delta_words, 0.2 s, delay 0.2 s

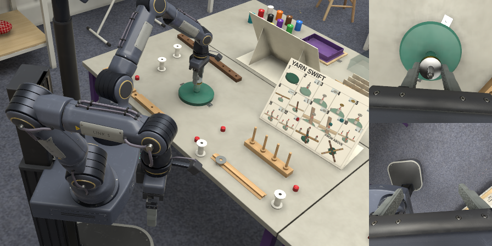R -14 846 669, 0 100 0, -8 0 -100, 110. L 141 1165 1640, 0 100 0, -49 0 -87, 42. Base. Camera 1260, 5 66 75, 100 -7 0

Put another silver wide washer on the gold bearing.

R near 1 tipaway 0 L right 1 tipaway 0 open 15 B500500500
